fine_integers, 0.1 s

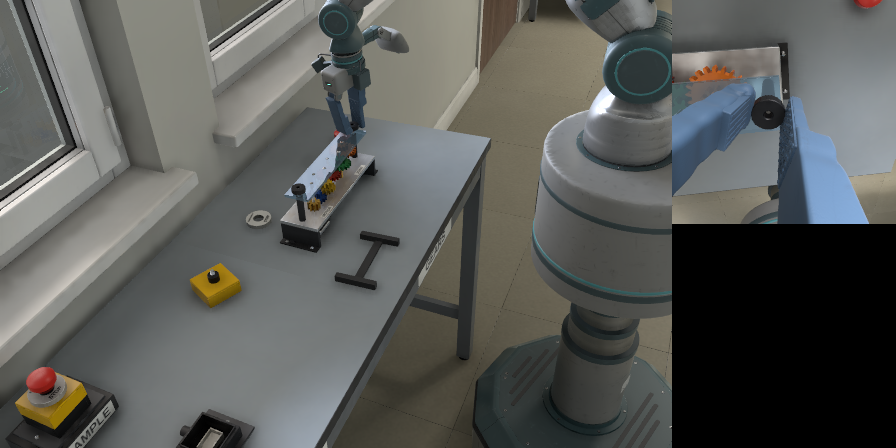R 547 170 131, 0 -9 -100, -5 -99 9, 26. Base. Camera -342 1108 858, 57 -55 -61, -73 -68 -8
54707,17046,13095,30497,-776,26,2567,0,0,0

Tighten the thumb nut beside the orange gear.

54076,17253,13252,29491,-8178,-372,0,0,-1,-1
